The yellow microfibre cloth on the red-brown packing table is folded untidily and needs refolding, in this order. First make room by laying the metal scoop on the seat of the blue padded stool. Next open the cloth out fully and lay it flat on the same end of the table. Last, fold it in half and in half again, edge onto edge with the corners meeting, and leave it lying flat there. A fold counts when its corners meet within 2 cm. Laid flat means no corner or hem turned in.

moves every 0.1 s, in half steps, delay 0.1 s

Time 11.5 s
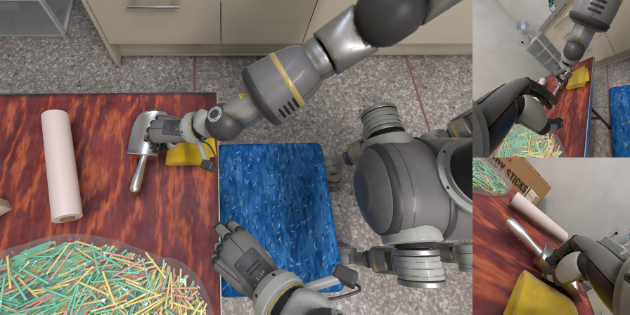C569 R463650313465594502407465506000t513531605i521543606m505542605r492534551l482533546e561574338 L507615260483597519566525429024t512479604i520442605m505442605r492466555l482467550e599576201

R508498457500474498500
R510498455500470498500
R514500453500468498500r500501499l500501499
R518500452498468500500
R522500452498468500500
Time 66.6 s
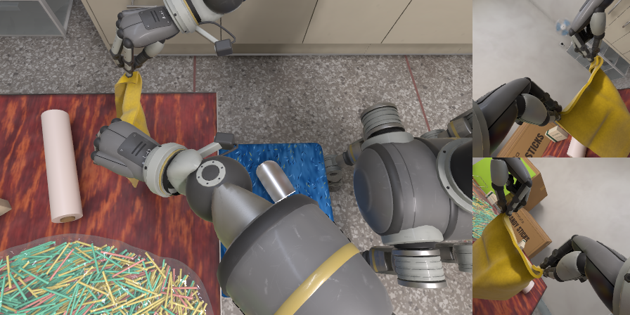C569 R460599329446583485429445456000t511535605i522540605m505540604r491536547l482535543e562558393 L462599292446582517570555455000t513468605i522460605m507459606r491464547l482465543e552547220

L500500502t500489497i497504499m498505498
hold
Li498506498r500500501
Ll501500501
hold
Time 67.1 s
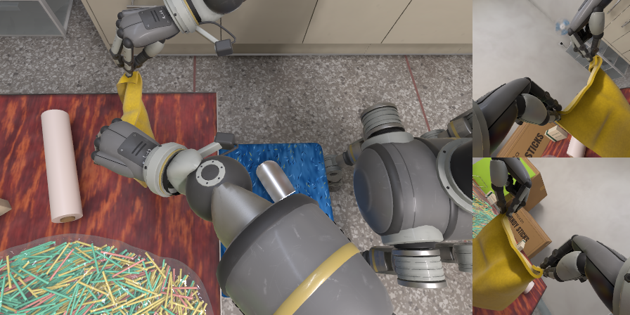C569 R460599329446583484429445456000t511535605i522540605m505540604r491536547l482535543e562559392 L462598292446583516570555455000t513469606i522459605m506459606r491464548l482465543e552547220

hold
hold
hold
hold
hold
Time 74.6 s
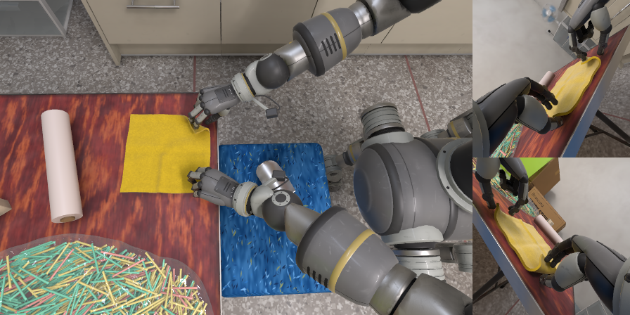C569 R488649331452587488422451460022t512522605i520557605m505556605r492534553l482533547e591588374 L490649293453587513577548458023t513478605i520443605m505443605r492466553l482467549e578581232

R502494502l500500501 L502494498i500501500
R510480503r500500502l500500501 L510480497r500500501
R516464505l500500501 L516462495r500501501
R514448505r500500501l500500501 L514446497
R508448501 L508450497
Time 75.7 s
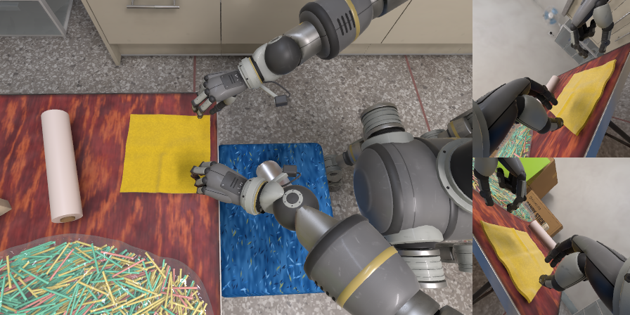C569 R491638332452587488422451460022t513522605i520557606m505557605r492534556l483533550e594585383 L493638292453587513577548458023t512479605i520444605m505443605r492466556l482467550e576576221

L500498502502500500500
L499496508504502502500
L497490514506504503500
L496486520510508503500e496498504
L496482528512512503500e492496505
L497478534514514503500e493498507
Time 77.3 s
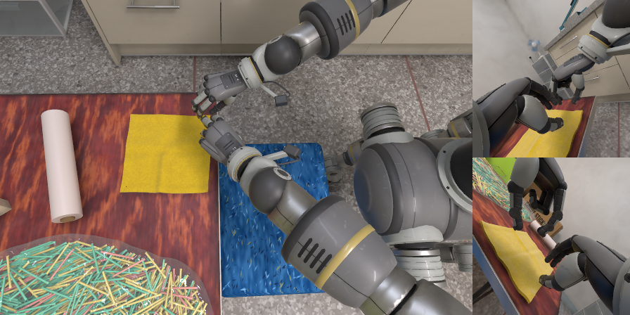C569 R491638332452587488422451460022t513522605i520557606m505557605r492534556l483533550e594585383 L499631316482587547566546440023t512479605i520444605m505443605r492466556l482467550e571575228

L499530486478496474500e489496515
L492528479476488476500e489496515
L486526471472482478500e491496515
L479524464473478484500e491496515
L475518462475474488500e493496513
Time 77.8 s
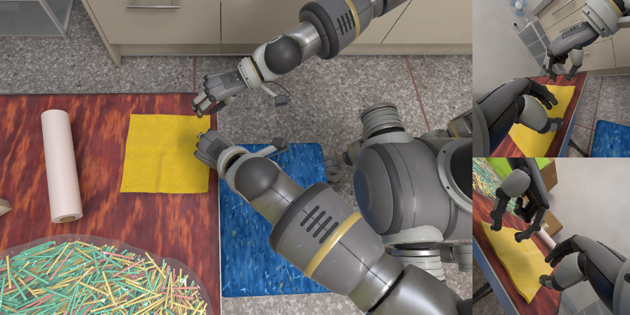C569 R491638332452587488422451460022t513522605i520557606m505557605r492534556l483533550e594585383 L498640310501597525579515440023t512479605i520444605m505443605r492466556l482467550e568574233

L473512460475470492500e493498513
L473508462478470496500e493498511
L473502464482470500500e495498510
L475498468486474501500e495496508
L480498474488478501500e497498508
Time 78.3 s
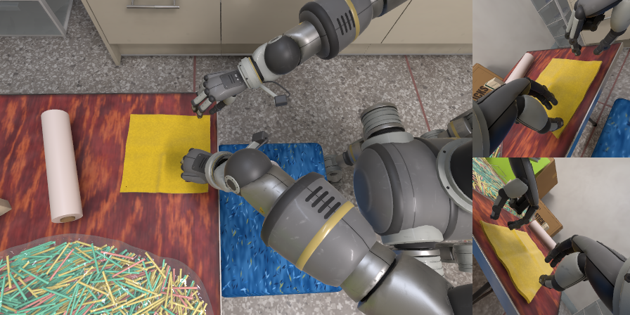C569 R491638332452587488422451460022t513522605i520557606m505557605r492534556l483533550e594585383 L490642298502600506593501463023t512479605i520444605m505443605r492466556l482467550e566573236

L484498479490484503500e497500506
L489498487494488502500e498500502
L493498493
hold
hold
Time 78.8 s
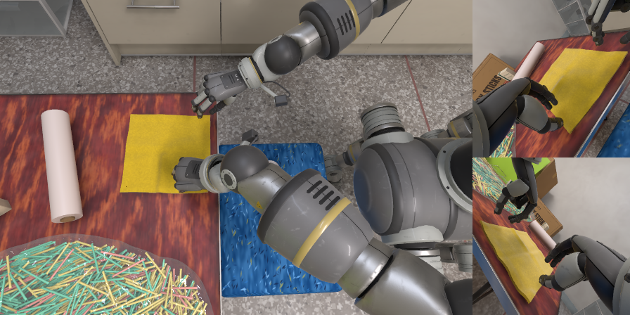C569 R491638332452587488422451460022t513522605i520557606m505557605r492534556l483533550e594585383 L487642294500600500596500474023t512479605i520444605m505443605r492466556l482467550e565573237

hold
R494510501503504486500 L502506502
R488520501504508472500 L502514502i500499500
R486522503505510465500 L500518500
R488522505507510465500 L500516500
R488522503505510465500e434464502 L500514500
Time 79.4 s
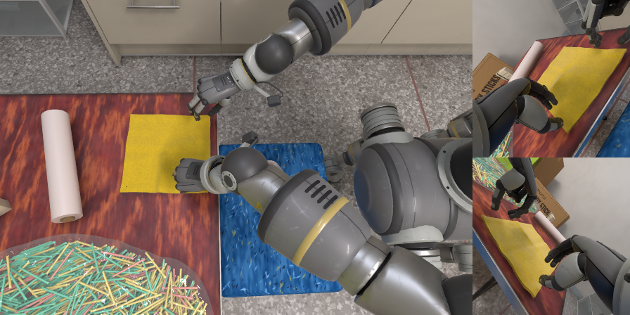C569 R489642333467594493413467463022t513522605i520557606m505557605r492534556l483533550e585581386 L487644294500600500596500473023t512479605i520443605m505443605r492466556l482467550e566574238

R488524503505510465500m500501500e437466493 L500516500
R488522505505508467500e446474482 L500518500
R490524501504506472500e456482476 L500518500
R494524501502504482500 L500522500
R498526500501502492500 L500524500
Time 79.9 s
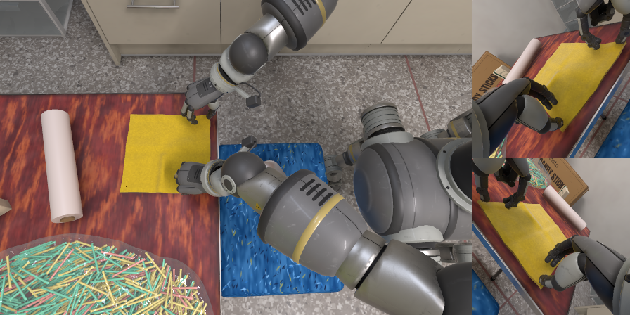C569 R487649334496600499405496470023t513522605i520557606m505557605r492534556l483533550e570573382 L487649294500600500596500473023t512479605i520443605m505443605r492466556l482467550e566574241

R498516500 L502516500
L502504500498500502500
R500500500 L500500500
Rt500502500i500498500m500498500 Lt500497500i500501500m500502500
Rt500506500i500494500m500495500 Lt500494500i500505500m500505500
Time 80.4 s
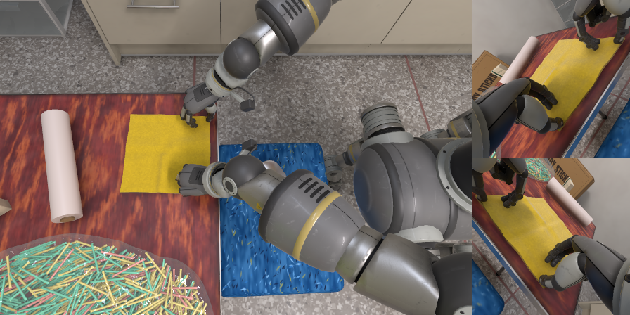C569 R487652334500600500404500471023t513522605i520557606m505557605r492534556l483533550e568573380 L488652294499600499596500473023t512479605i520443605m505443605r492466556l482467550e566575243

Lt500494500
Rt500506500i500494500m500495500 Lt500494500i500505500m500505500
Rt500505500i500494500m500495500 Lt500494500i500505500m500505500
Rt500505500i500494500m500495500 Lt500494500i500505500m500505500
Rt500506500i500493500m500495500 Lt500494500i500505500m500505500
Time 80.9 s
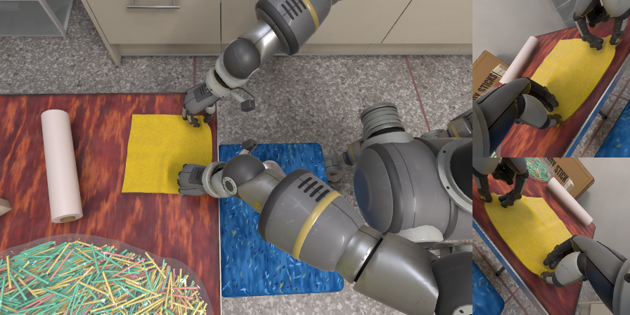C569 R487652334500600500404500471009t513529605i520550606m505551605r492534556l483533550e568573380 L487652294499600499596500473010t513471605i520449605m505449606r492466556l482467550e566575243

Rt500506500i500493499m500494500 Lt500493500i500505500m500506500
Rt500506499i500492498m500494499 Lt500493500i500505500m500506500
Rt500508499m500494499 Lt500492499i500506500m500506500
Rt500505499i499494498m500493499 Li500506499m500507499
Rm500493499 Li500506498m500508498
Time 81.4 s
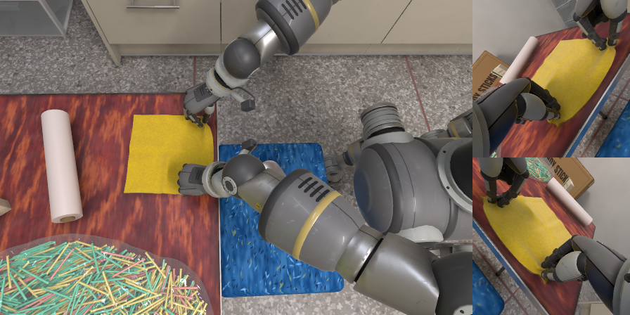C569 R487652334500600500404500471001t513531606i521543606m505546606r492534556l483533550e568573380 L487652294499600499596501473000t513465606i520455606m505455607r492466556l482467550e566575243

Rt500507498i498497499m500496498 Lt500491497i499503499m500505497
Rt500513497i498495499m499495497r500500499 Lt501486496i498504499m499507496r500500498l500500499
Rt501518495i497493498m499494496r500500497l500500498 Lt502483494i497506498m499507496l501500498
Rt501520494i497492497m499492496 Lr500500497
Rm499491495 Ll501500498
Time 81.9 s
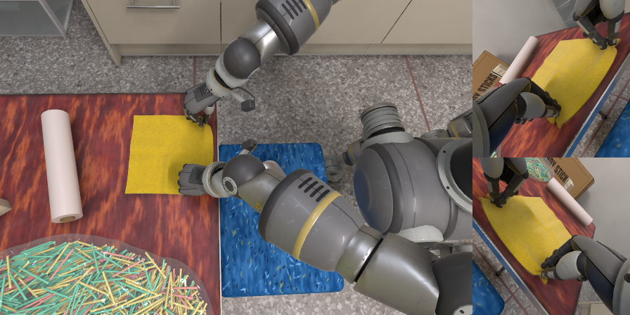C569 R487652334500600500404500471000t512532606i521542605m506545607r492534555l482533550e568573380 L488652294499600499596500473000t513461605i520458606m505458606r492466554l482467549e566575243

Rr500500498l501500498 Lr500500498l500500498
Rr500500498 Lr500500498
Rr500500498l500500498 Lr500500498l500500498
Rr500500498l500500498 Lr500500498
Rr500500498 Lm499506496
Rr500500498l500500498 L500496500t500493497i499500499m500501497r500499500
Rr500501498 L502492500t500507500i501493500m500491499r500500502l500500502
Rl500501499 L502490500t500514500i500491499m500485500r500499504l500500503
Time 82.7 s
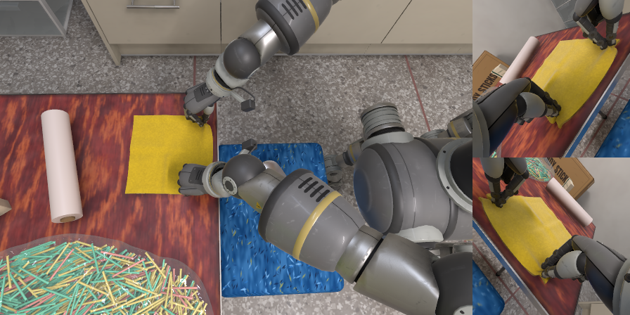C569 R487652334500600500404500471000t512532606i520541605m505545607r492534550l482533545e568573380 L488651294499600499596500473000t513461605i520457606m505458605r492467550l482467545e566575243

Rl500501499 L502490500t500517500i500491499m500486501
Rr500501499 L500490500i499490500r500499503
Rl500501499 L502490500m500497500r500500502l500500501
Ll500500501
Rr499501499 Ll500500501
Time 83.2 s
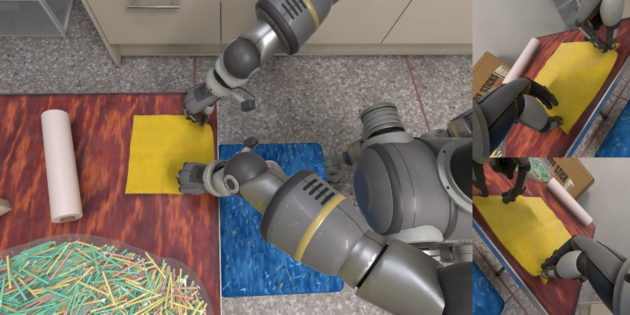C569 R487652334500600500404500471000t512532606i520541605m505545607r492535548l482534543e568573380 L488649294499600499596500473021t513477605i520445606m505443606r492466555l482467548e567575241

Ll500500501
hold
L500502502502498500500
L508506505502494504500
L517512507503490510500
L514516505
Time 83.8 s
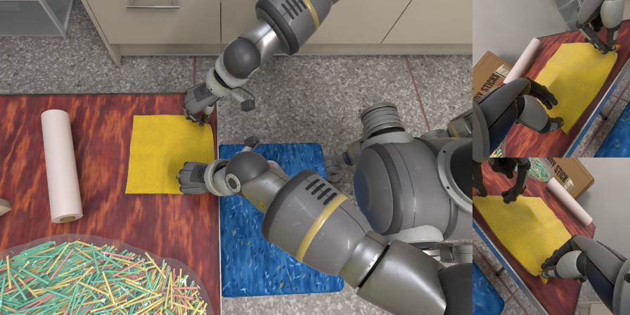C569 R487652334500600500404500471000t512532606i520541605m505545607r491536547l482535543e568573380 L489649294498600500597502475022t513478605i519443606m505443605r492466555l482467549e568576241

L506518501
L500512500
L500506498
Lt499501500
L500502500500498500500t499498500i500503500m500502500
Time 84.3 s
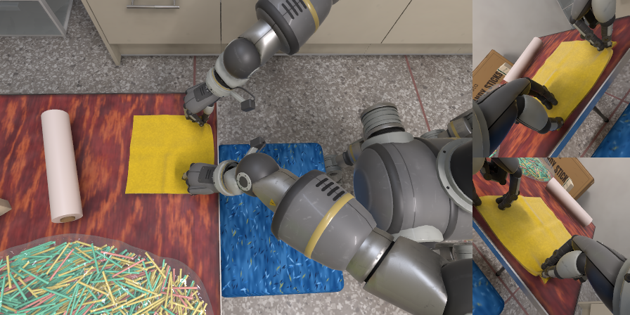C569 R487652334500600500404500471000t512532606i520540605m505545607r491536547l482535543e568573380 L491652295495600501597505478022t513478605i519443606m505443605r492466555l482467549e570578242

Lt499495500i500506500m500505500
Li500506500
Lt500495500i500507499m500505500
Lt500495500i500507499m500505500
Lt500495500i500506500m500505500
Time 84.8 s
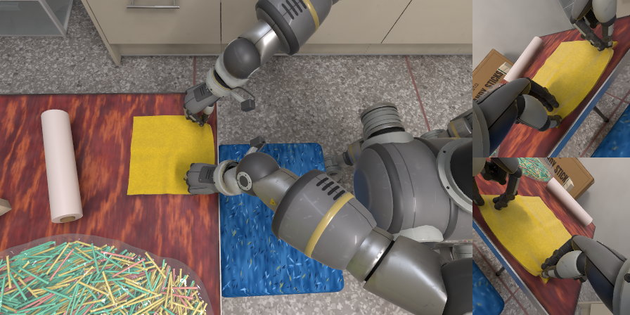C569 R487652334500600500404500471000t512532606i520540605m505545607r491536547l482535543e568573380 L491652295495600501598505479011t512473605i520450606m505448605r492466555l482467549e571578242

Lt500495500i500505500m500505500
Lt500495500i500505500m500505500
Lt500494500i500506499m500506500
Lt500494500i500506499m500506500
Lt500492499i500506498m500506499
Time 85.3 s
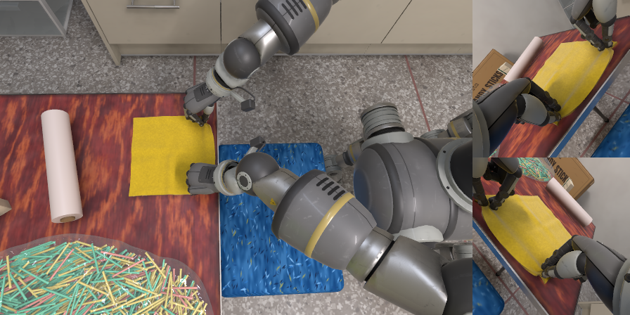C569 R487652334500600500404500471000t512532606i520541605m505545607r491536547l482535543e568573380 L491652295495600501598505479000t513469606i520457606m506455606r492466555l482467549e571578242

Li499503499m499503499
Rt502520493i498493497m499490495 Lt501488496i498505498m499505497r500500499
Lt501483495i497507497m499508496r500500497l501500498
Lt502482493i497509496m499509495
Lt502482494i497508497
Lr500500498l501500498
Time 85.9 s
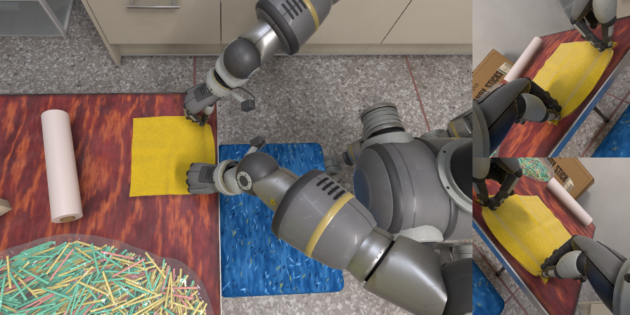C569 R487652334500600500404500471000t512533606i521539605m505545607r491536547l482535543e568573380 L491652295495600501598505479000t512467606i521460605m506456606r492466553l482467548e571578242

Lr500500498
Lr500500498l500500498
R502500502 L502500500498502500500r500500498l500500498
R518490500501494506500 L512488501498506502500r500500498
R538478501501488510500 L526476502498508502500r500500498l500499498
R556474501501490512500t501517494 L544472502498506504500e522506456
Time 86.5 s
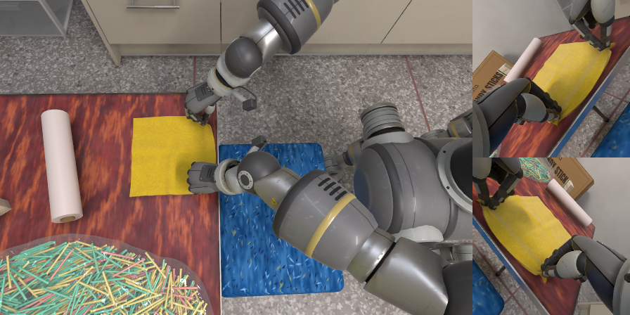C569 R488651334498600500405498469000t513535606i520538604m505545607r491536547l482535543e570574382 L492651295494600500597506477000t512466606i520462604m505456606r492466550l482467545e571579240

R564478501499494510500 L558478503499504506500r499499498e535512457
R568486500499498508500 L566486502499502508500l500499499e545520462
R562486503499500508500 L564486503499500508500e545518468
R542480502 L544482502r500499499
R514474501500500498500m500489495 L514474501500500498500
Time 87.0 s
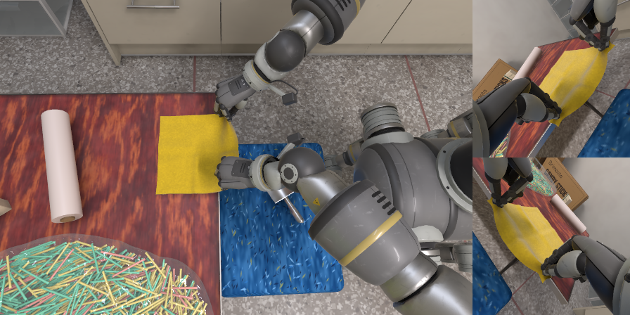C569 R505645335489599499407489464000t513536605i520539604m505545607r491536547l482535543e585576394 L507645296488599499596511474000t512465605i519463604m505456606r491465547l482465543e581582230

R480472500501500490500 L478470500501500490500r500499499
R451470496501498486500 L450470498501500486500r500499500
R435474495501498486500 L436476499501500486500
R438486497501500488500 L438484497501500488500
R460492499499500492500 L460492499501500492500
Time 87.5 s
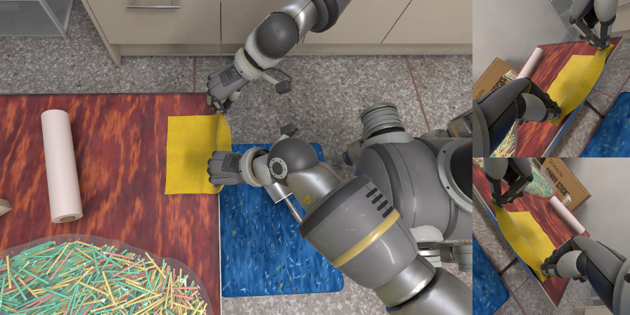C569 R498638334497600500407497464000t513536606i521539604m505545607r491536547l482535543e577571394 L500638296496600499597503474000t512465605i519463604m505456606r492464547l482465543e574578230

L486498499
hold
L500498500
hold
hold
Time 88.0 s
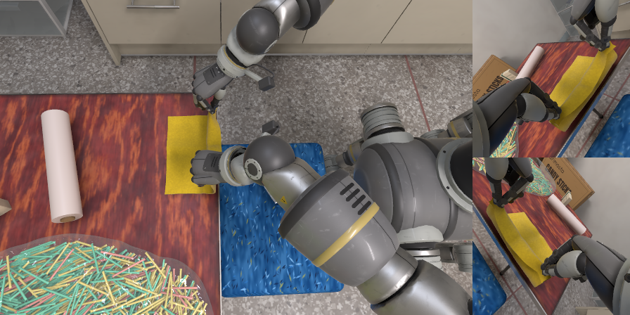C569 R493637334500600500407500464000t513536606i521539604m505545607r491536547l482535543e572569392 L495637295500600500597500474000t512465605i519463604m505456606r492464547l482465543e570576232

R500500500
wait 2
R482508500 L484508499
R458520498502500498500 L460520497500498496500
R442530497501500494500 L442528497499498494500
R438532497501500494500 L440530497500498496500
R442528499500498496500 L446528499502498500500
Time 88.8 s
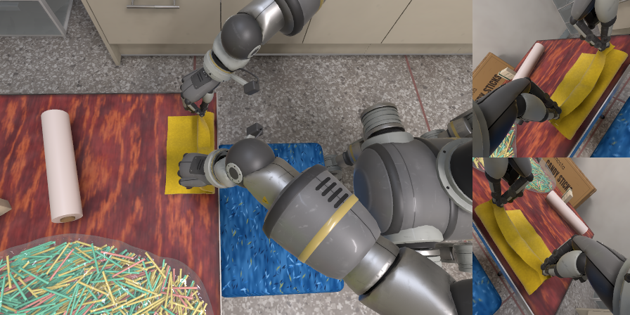C569 R486641334503600500407503464000t513536606i521539604m505545607r491536547l482535543e566569385 L488641295502600500597498475000t512465605i519463604m505456606r492464547l482465543e566574238

R450526498500498496500 L454528498502500504500
R458526500 L459528495503500508500
R462526497502500498500 L464526497505500514500
R476520500 L476518498505500512500
R490506499
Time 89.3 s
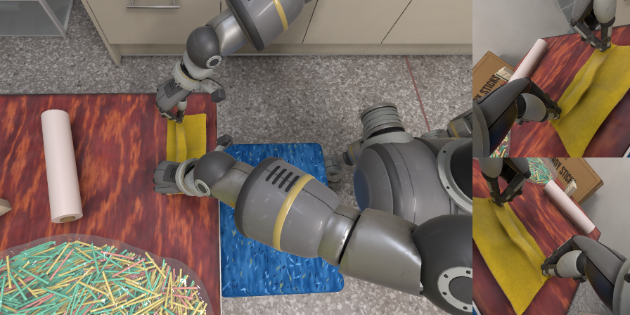C569 R473648333506600501407506463000t513536606i521539604m505545607r491536547l482535543e555567367 L475648294497600503597503475000t512465605i519463604m505456606r492464547l482465543e560569253

R498500502
hold
R500502500
hold
Lm500509496
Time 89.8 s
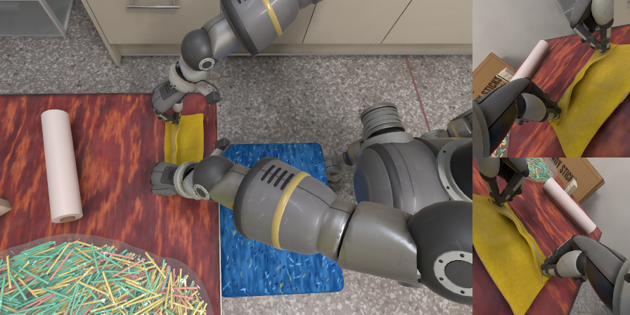C569 R471649333506600501407506463000t513536606i521539604m505545607r491536547l482535543e554566364 L474649294495600504597506475000t512465605i519463604m505456606r492464547l482465543e560569255

Rt500508497i499500500m500495496r500500501l500500501 Lt502492496i500498500m500503497r500500501l500500501
Rt500495499i500510501m500505498r500498506l500499503 Lt501505499i502489502m500494499r500501503l500501503
Rt499487499i500516501m500511498r500499505l501498506 Lt501512499i501484502m500488499r500501505l501502506
Rt500485499m499511499l500499504 Lt501514500i501486501m500488500r500501504l500501504
Ri499511500r500500502 Lt500511500i500488500
Rt500495500m500503500r500500502l500500501 Lt500504500i499493499m500497500r500500502l500500501
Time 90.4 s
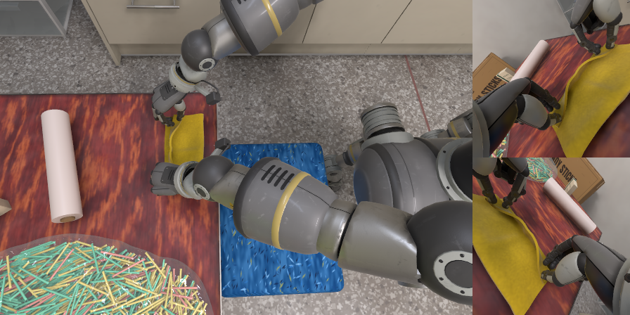C569 R471649333506600501407506463014t513527605i521552605m505554605r491535552l482533548e554566364 L474649294495600504597506475013t513474605i520451606m505446605r492465552l482467548e560569255

Rl501499502 Ll501501502
Ri500501500r500500502 Lr500500502
Li500499500
R498496500 L498496500l500500501
R490480499r500499501 L490482499r500501501
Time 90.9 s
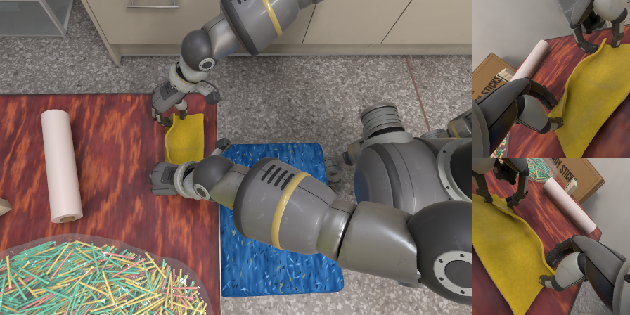C569 R471649333506600501407506463023t513521605i520557605m505557605r491534555l482532550e554566364 L474649294495600504597506475022t513478605i520444605m505443605r492465554l482468550e560569255

R482462500 L482462500
R484444499e491478533 L484444499e489490461
R492442499 L492440499e492492451
R498462500 L498462498
L500488500
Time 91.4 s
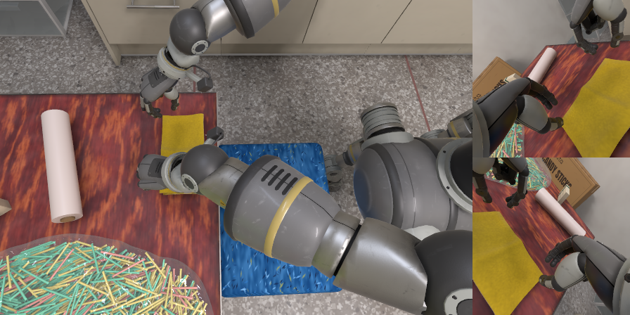C569 R468637333506600501407506463023t513522605i520557605m505557605r491533556l482532550e553562370 L471637294495600504597506475022t513478605i520444605m505443605r492466555l482468550e558567248

hold
hold
L524488472502510506500
L551478443505518512500
R504502482502488502500 L566474426505522514500
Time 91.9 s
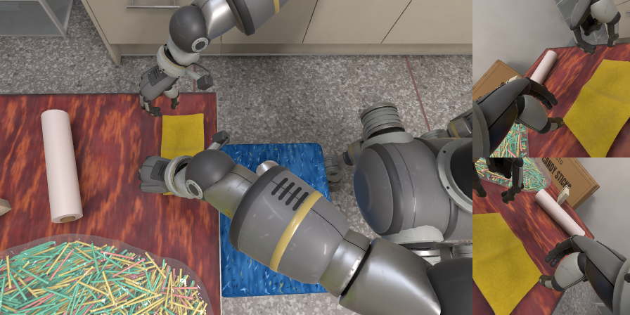C569 R468637333506600501407506463023t513522605i520557605m505557605r491533556l482532550e553562371 L474635290492600505595509471022t513478605i520444605m505443605r492466555l482468550e559568241

R509506463505474508500t500499500i500501500m500501500 L568470428507526513500
R512508453505466510500 L570472428507526513500
R514508449505464510500 L570472426507526513500
R514508451507464509500t500499500i500501500m500501500 L568472426507526513500e549452393
R514508453507464509500 L568472426507526513500
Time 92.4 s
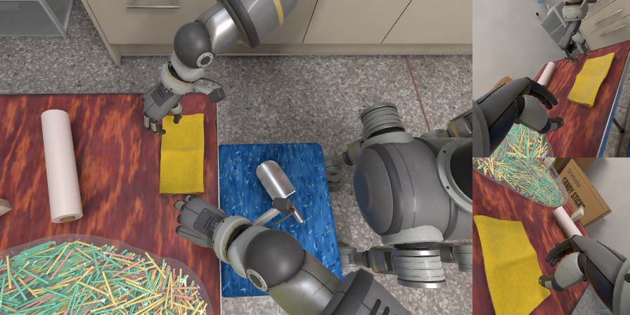C569 R471638322498600506420502440025t513521605i520558605m505558605r491533556l482532550e553563368 L493626271481597514584523451022t513478605i520444605m505443605r492466555l482468550e576567207

R514508453505464510500t500499500i500501500m500501500 L568472426507526513500
R514508453505466510500 L566472428507524511500
R512508453507466509500t500499500i500501500m500501500 L544480450505516508500
R512508453507464509500
R514508453505464510500t500498500i500501500m500502500 L502502498
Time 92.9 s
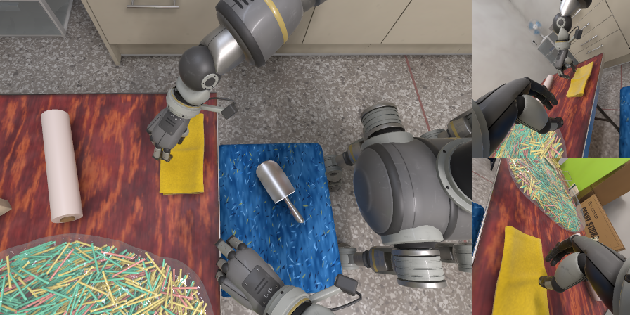C569 R474640309486599509445500417027t513520605i520559605m505559605r491533556l482532550e552564362 L508620255474594522570534437022t513478605i520444605m505443605r492466555l482468550e587550186

R514508455505466510500t500499500m500501500
R512512457505470508500t500499500i500501500m500501500
R509516459504476506500
R505522461502486504500 L500500500
R503526466
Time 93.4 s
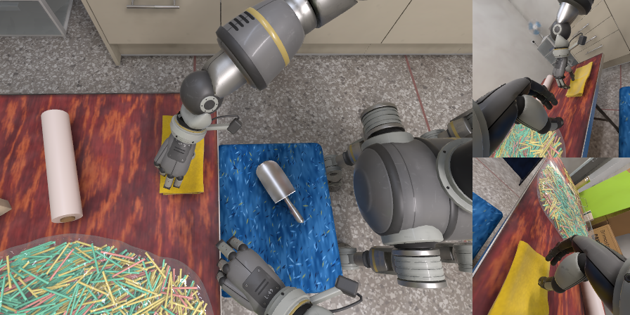C569 R477644297476597508469501405029t512519605i520560605m506560605r491533556l482532550e552566352 L508620255474594523570534437022t513478605i520444605m505443605r492466555l482468550e587550185

R502518478
hold
hold
hold
R500508500
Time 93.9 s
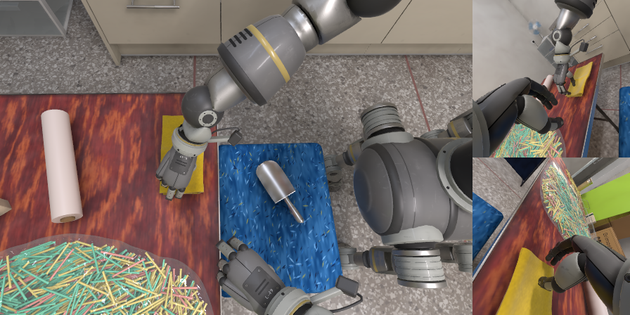C569 R478647293476597508470500405029t512519605i520560605m506560605r491533556l482532550e552566344 L508620255474594523570534437022t513478605i520444605m505443605r492466555l482468550e587550185

R500516500
R500520500
R500518500
R502510500
hold
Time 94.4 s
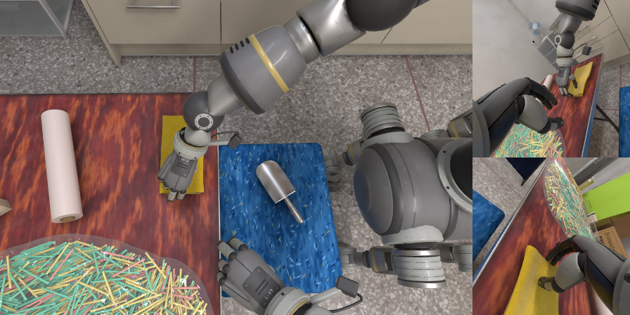C569 R478651293476597508470500405029t512519605i520560605m506560605r491533556l482532550e553565337 L508620255474594523570534437022t513478605i520444605m505443605r492466555l482468550e587550185

hold
Rt500502500i500498500m500498500
Rt500506500i500495500m500495500
Rm500495500
Rt500505500i500495500m500494500
Rt500505500i500495500m500494500
